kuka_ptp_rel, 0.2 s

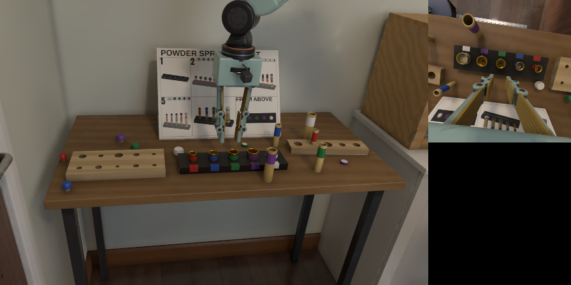R joints 28 43 87 0 49 61, 793 -409 880, 0 1 -100, 100 0 0, 37. Torso joints 20. Base. Camera 1028 509 1368, -18 -86 -48, -98 17 6

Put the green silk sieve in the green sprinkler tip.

PTP_REL {A1 2.56, A2 -0.36, A3 2.63, A4 -0.01, A5 -2.28, A6 -2.56}
